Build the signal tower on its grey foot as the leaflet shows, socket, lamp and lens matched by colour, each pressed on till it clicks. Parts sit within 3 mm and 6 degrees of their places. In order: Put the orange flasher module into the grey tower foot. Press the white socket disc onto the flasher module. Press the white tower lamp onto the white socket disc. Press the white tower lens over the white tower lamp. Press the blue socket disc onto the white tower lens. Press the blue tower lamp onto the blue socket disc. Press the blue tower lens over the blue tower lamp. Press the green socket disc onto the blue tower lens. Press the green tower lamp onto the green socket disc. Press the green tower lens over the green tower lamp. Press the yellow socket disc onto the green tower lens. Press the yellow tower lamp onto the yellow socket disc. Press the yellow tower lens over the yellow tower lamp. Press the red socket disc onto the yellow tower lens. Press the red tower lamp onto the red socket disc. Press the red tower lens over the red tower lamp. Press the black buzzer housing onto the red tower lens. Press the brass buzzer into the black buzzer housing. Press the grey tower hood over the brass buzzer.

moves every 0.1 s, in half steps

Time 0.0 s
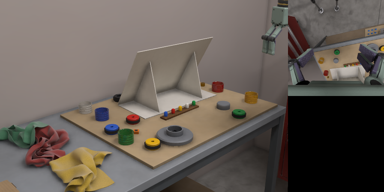C521 R614577555500600500413500451120e688551594

hold
B503499500
B512498500
B525496500
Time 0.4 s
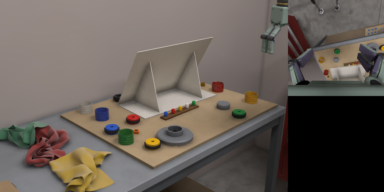C521 R614577556500600500413500451120e687550596

B538494500
B547493500
B554492500
B559490500
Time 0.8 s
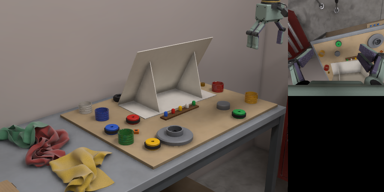C521 R605577578500600500413500451120e680551614

B563490500
B563490500
B560490501
B555491501
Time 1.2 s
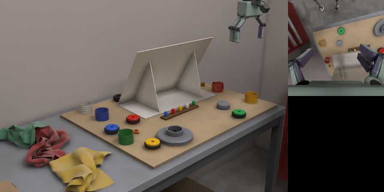C521 R597577601500600500413500451120e671551640

B548492500
B538494500
B527496500
B514498500
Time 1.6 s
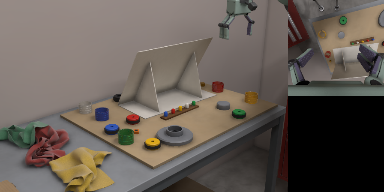C521 R590578618500600499413500451120e664551657

hold
hold
hold
hold
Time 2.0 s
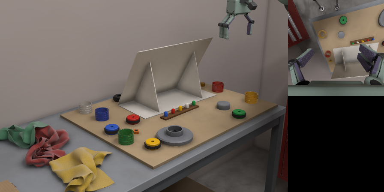C521 R590577618500600500413500451120e664551658

hold
R484496507500500500460
R462494515500500500460
R433496527500500500460
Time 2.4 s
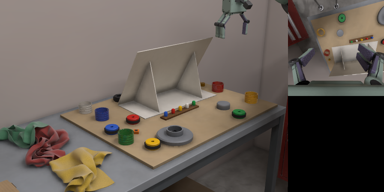C521 R584576620500600500413500451112e661550658

R415498535500500500460
R405498537502500501460
R399498541502500501460
R397498540501500503460
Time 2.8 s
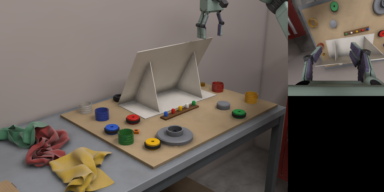C521 R563576629501600499413501451077e644548657

R400498539501500503460
R400494539501500503464
R400494539
R397494540
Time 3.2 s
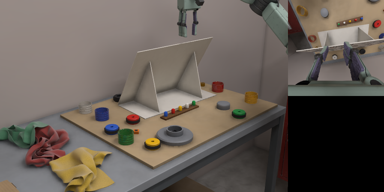C521 R541575637501600499413500451041e625548654

R398492539
R405492537
R416492533
R439496523
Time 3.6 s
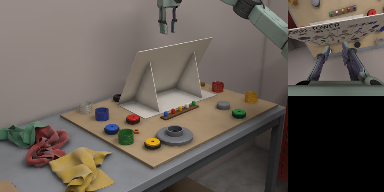C521 R524573643501600499413500451037e606550644

R462498515
R481500510
R495500502
R500500500502500501500
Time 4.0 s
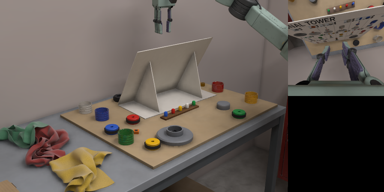C521 R519573645500600499413500451037e600550640

hold
R501500498
R502496484500502500500
R504492463500504500500
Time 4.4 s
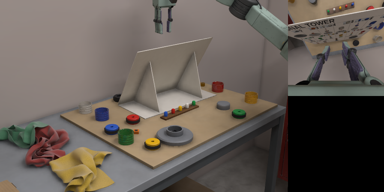C521 R519572643500600500412500452037e601550641

R505494433500506500500
R504498409500508500500
R499504396500512500500e501484487
R492510391500512500500
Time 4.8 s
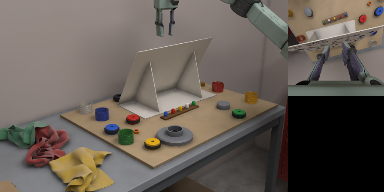C521 R520573623500600501409500458037e602547639

R488516396500512500500
R482522396498514499500
R476528400498514499500
R473532403497514501500
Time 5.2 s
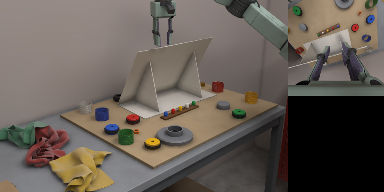C521 R516578601500600501405500468037e595546633

R469540406499516502500
R464546408499516502500
R461550415498514499500
R461554421498514499500
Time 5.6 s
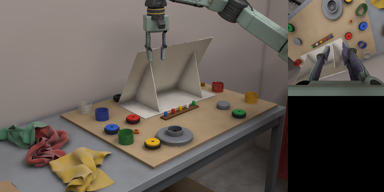C521 R508588581501600500402501479037e586550624

R457562424499514502500
R456568433499514502500
R456576439499514502500
R459580447499514502500
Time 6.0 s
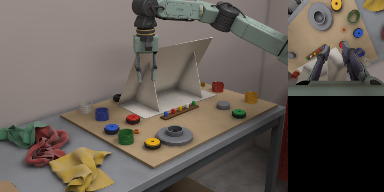C521 R500602568501600500401501489037e576557614

R460586454499514502500
R464590462499514502500
R469596470499512502500
R474600479501512503500
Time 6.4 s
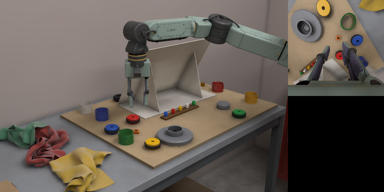C521 R492621558501600500400501499037e568567606

R482594486499510502500
R489584491499508502500
R494560500
R497542501500502500500
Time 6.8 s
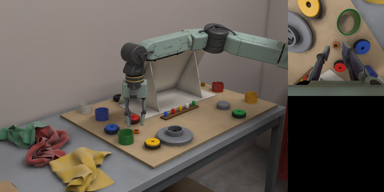C521 R490640556500600500400500505037e566576605

R499518502
R500506500
hold
hold
R500510500499502502494
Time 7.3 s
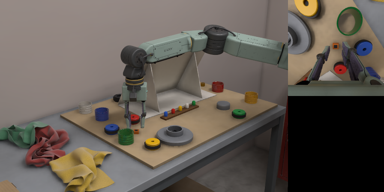C521 R490642556500600500400500505037e565577605

R501520498
R502520501
R500510500
R500506500
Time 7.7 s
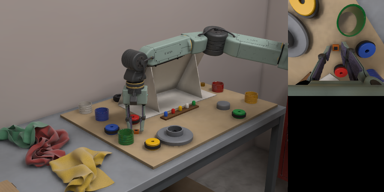C521 R490645556500600500400500506031e565579606

R500504500
hold
hold
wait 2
R501500498
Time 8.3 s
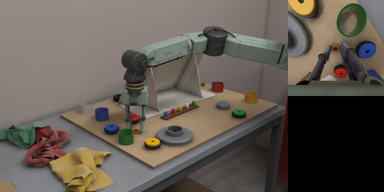C521 R490646556500600500400500506031e565579606

hold
R501500498
hold
hold
R500500500500500500479
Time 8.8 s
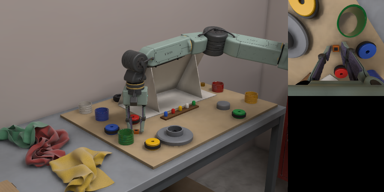C521 R490646556500600500400500506031e565579606

hold
hold
hold
hold
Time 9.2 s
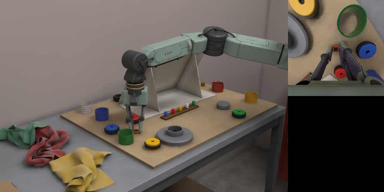C521 R490646556500600500400500506020e565579606

hold
R500498500
R503480499500506500500
R505458498500512500500
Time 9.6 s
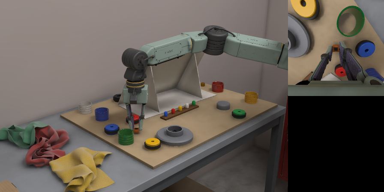C521 R490644556500600500400500508019e566578606

R517442490500522500500
R533436481501532498500e514450503
R547448476501536498500
R555462475500538500500
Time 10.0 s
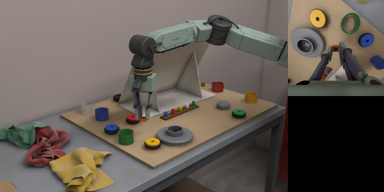C521 R498631552499600500406499533019e568569607

R562480475500540500500
R566492475499538497500e517486528
R570502477499538497500e514502534
R570510481498538499500e515498532
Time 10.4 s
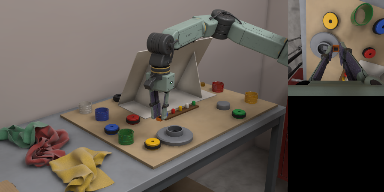C521 R513629547499600500419499559019e572564614

R568524487499536497500e513504531
R562534491499532497500e507522531
R538536496501520498500e502530522
R515532500500510500500
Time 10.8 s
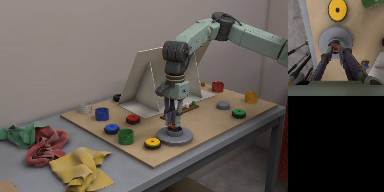C521 R524636545500600500432500574019e574567620

R504520500
hold
hold
R498502499
R498504499
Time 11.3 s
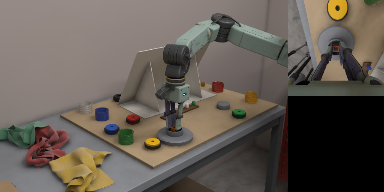C521 R524638545500600500433500574019e574569620

R500504500
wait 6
R500500500500500500510
R500500500500500500505
hold
hold
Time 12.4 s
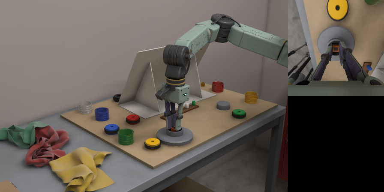C521 R524639545500600500433500574019e574569620

hold
hold
hold
hold
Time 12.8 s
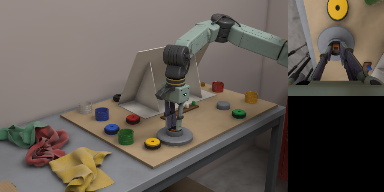C521 R524639545500600500433500574024e574569620

R502498501500514500522
R501496503500528500500
R501496503500534500500
R502498501500536500500
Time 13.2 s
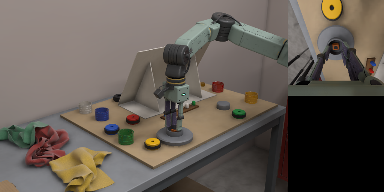C521 R524638545499600500446500584039e574568620

R502500501500536500500
R501500503500534500500
R501500503500534500500
R502500501500534500500
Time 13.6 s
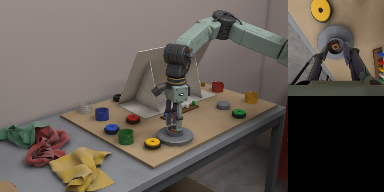C521 R524638546500600500467500595046e575566620

R502498501500534500500
R504498501500532500500
R503500503500534500500e500508506
R501500503500534500500e496522509
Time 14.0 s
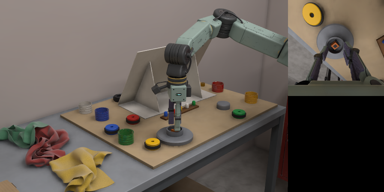C521 R525638546499600500496500600046e575565621

R501500503498534499500
R501500503500534500500
R502500501500534500500
R502500501500534500500
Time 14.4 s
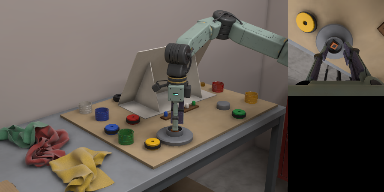C521 R525638547500600500519500598046e576566621

R501498503500534500500
R502498501500534500500
R502500501500534500500
R502500501500532500500e499510504
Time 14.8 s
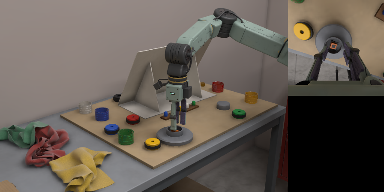C521 R526638547500600500547500588046e576564621

R501500503500534500500e496524509
R501500503500534500500
R502502501500534500500
R502502501500532500500
